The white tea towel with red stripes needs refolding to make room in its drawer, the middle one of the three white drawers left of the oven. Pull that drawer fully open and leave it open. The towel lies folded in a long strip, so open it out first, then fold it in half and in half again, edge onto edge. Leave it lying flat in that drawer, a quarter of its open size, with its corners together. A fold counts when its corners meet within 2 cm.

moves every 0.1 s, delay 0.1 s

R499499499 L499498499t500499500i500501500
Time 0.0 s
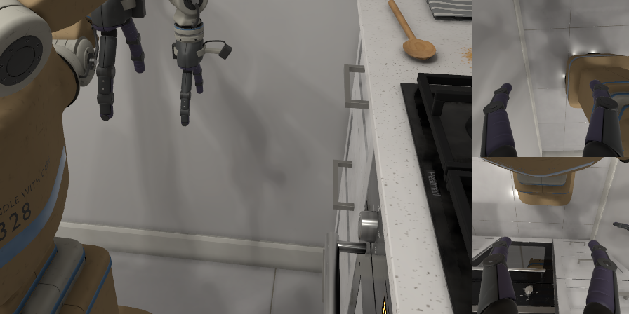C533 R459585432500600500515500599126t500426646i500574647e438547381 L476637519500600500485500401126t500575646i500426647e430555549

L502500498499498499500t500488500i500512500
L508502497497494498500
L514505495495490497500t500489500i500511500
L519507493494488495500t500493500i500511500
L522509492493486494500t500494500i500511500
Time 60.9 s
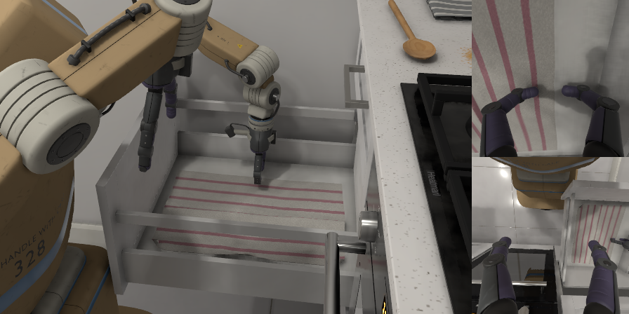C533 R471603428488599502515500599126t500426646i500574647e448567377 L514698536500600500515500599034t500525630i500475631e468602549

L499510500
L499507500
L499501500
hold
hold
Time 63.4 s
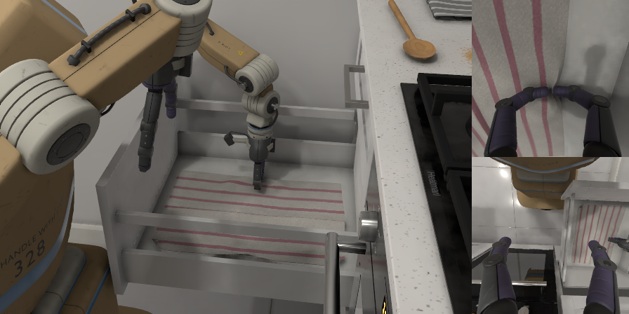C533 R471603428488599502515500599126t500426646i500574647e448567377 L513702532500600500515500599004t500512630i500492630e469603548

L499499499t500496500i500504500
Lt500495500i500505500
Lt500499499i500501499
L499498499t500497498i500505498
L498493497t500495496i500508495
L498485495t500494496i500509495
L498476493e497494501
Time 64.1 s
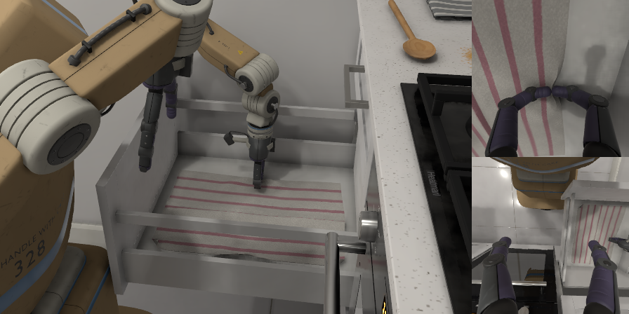C533 R471603428488599502515500599126t500426646i500574647e448567377 L513701531500600500515500599000t500510630i500494630e469602548

L498469491t500494497
L497467486
L497467480
L495470473e503478487
L494473468e505478484
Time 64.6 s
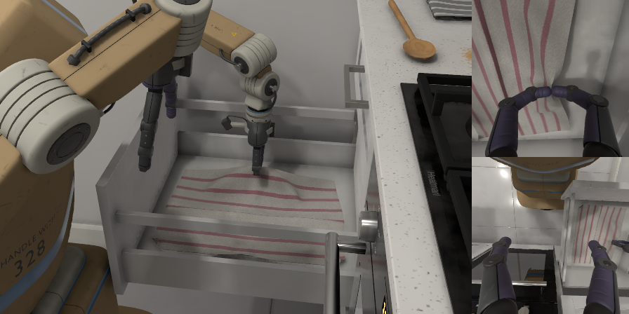C533 R471603428488599502515500599126t500426646i500574647e448567377 L512686525501600500515500599000t500510630i500495630e467596547

L493477465
L494483463
L493489460
L493494459499500500500
L493499459498500500500
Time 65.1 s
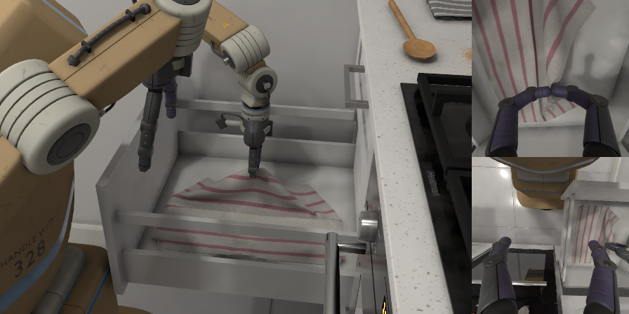C533 R471603428488599502515500599126t500426646i500574647e448567377 L509676506500600501515499599000t500510630i500495630e470586538

L493503459497500501500e517505482
L493509462496500501500
L494514463495500501500
L494519466495500500500
L494525469495500500500
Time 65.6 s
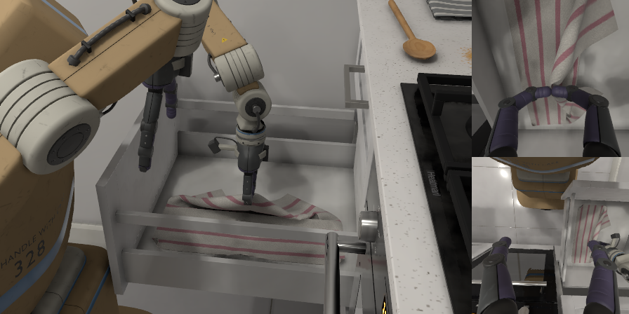C533 R471603428488599502515500599126t500426646i500574647e448567377 L506680485499600496515504599000t500510630i500495630e478587529

L496529474496500500500
L497531479496500500500
L497526486
L498518491
L499509496499500500500
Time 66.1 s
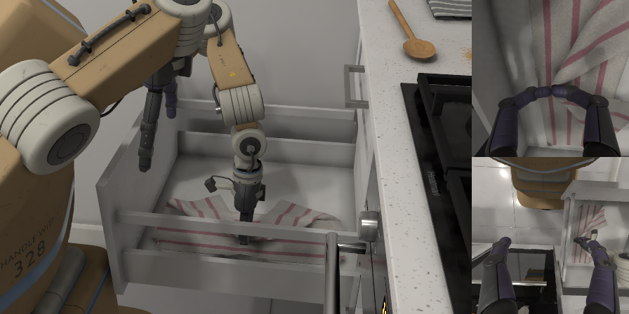C533 R471603428488599502515500599126t500426646i500574647e448567377 L504695472498599490515510598000t500510630i500495630e486596521

hold
L499498500
hold
hold
Lt500497498i500504497
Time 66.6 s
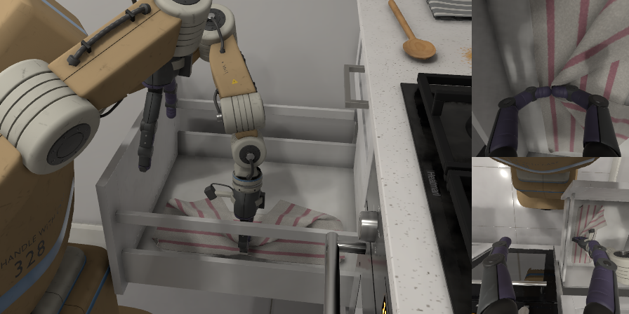C533 R471603428488599502515500599126t500426646i500574647e448567377 L504698470498599489515511598000t500510630i500494630e487598521

Lt500503499i500496499
Lt500506500i500490500
Lt500507500i500489501
Li500492501
Lt500502500
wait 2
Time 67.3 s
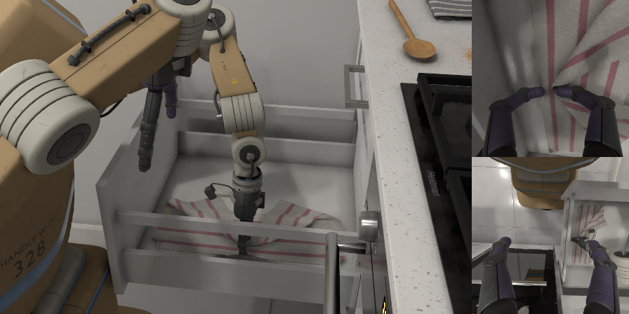C533 R471603428488599502515500599126t500426646i500574647e448567377 L504698470498599489515511598016t500517630i500484630e487598521

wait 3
L499498500
L498492500
L496484500500499501500
L491478501501497504500e496492504
L484477502501495507500
L476485504501493510500
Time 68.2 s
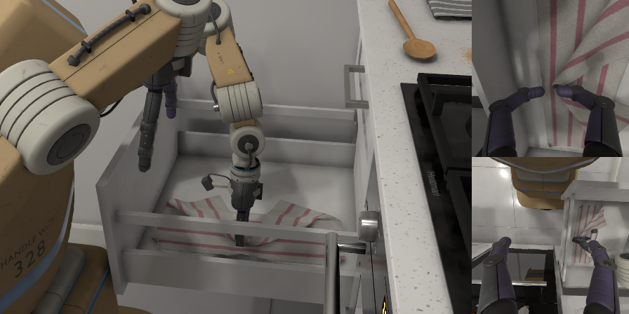C533 R471603428488599502515500599126t500426646i500574647e448567377 L501691471495599489511511599016t500517630i500484630e485595522

L470495505502492513500
L469501505502491514500
L468502505502491515500
L467501505502491515500
L467501505502491514500
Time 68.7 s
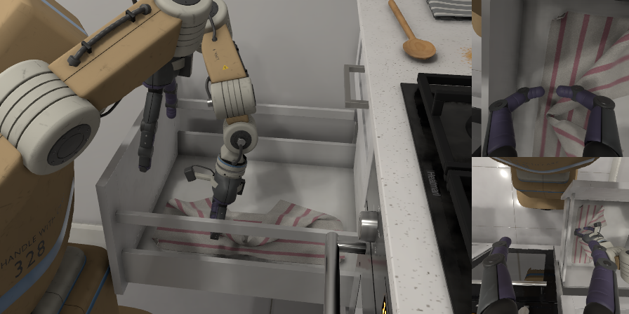C533 R471603428488599502515500599126t500426646i500574647e448567377 L485690474473596490493509599016t500517630i500484630e484595525

L468502506502491514500
L469503506501491514500e499516512
L471507505501491513500
L475511504501493511500
L483512503501495508500
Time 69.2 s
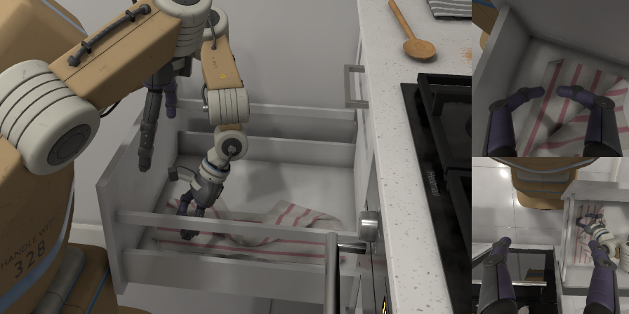C533 R471603428488599502515500599126t500426646i500574647e448568377 L468693477452587486475502597016t500517630i500484630e483602531

L491510502501497504500
L497505500
hold
L499499500500500500500
hold
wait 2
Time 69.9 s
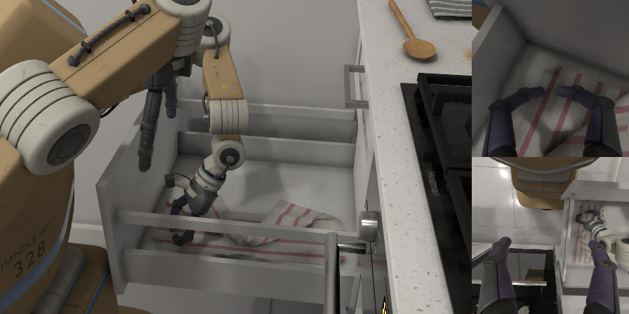C533 R471603428488599502515500599126t500426646i500574647e448567377 L465697477448584485472500596016t500517630i500484630e484606532

L498500499t500494500i500505500
L496502499
L494503499
L493504498t500496500i500505500
L492504497i500505500
L492504497t500497500i500505500
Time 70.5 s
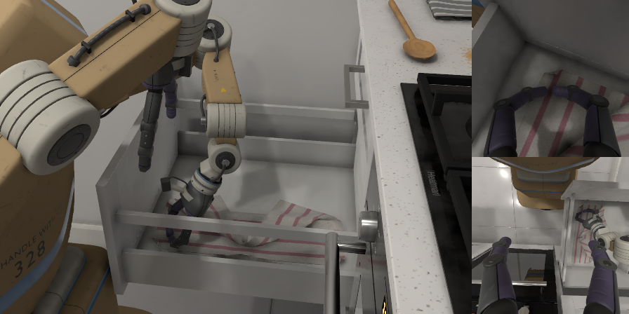C533 R471603428488599502515500599126t500426646i500574647e448568377 L462699477448584485472500596004t500510630i500490631e484608532

L490502497t500497500i500505500
L489501497t500496500i500504500
L488499496t500500499i500501499
L487499496t500498499i500504498
L487499496t500497497i500507496
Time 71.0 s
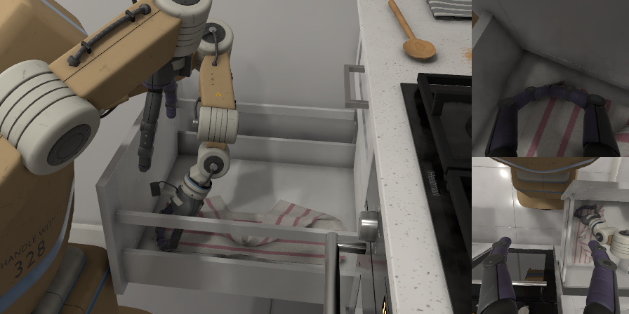C533 R471603428488599502515500599126t500426646i500574647e448568377 L457700475448584485472500596000t500508630i500493631e484609531

L488499496t500494497i500509495
L490499496t500495497
L492498497
hold
hold
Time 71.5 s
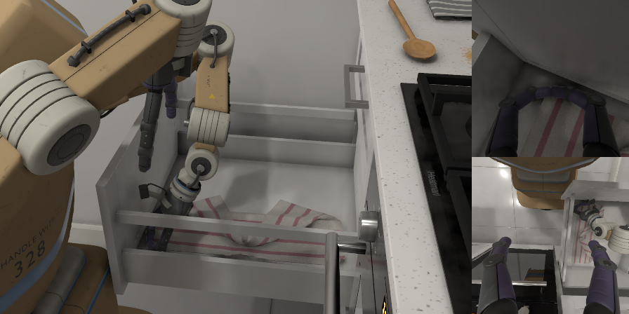C533 R471603428488599502515500599126t500426646i500574647e448568377 L452700474448584485472500596000t500507629i500495630e485610530

hold
L499500500
hold
L499501499
hold
L500501500
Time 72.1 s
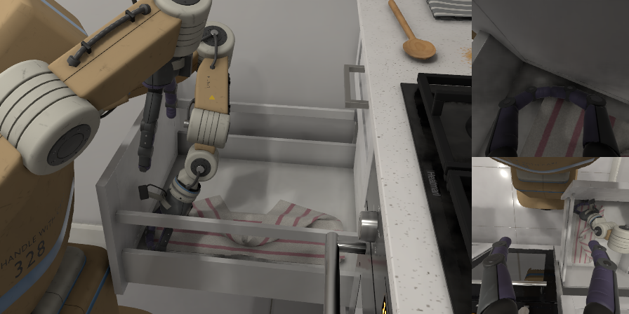C533 R471603428488599502515500599126t500426646i500574647e448568377 L452701474448584485472500596000t500507629i500495630e485610530

L500499500
hold
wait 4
L500494500t500497498i500506496
L501488501t500505500i500496499
L503481503501500499500t500515501i500485500
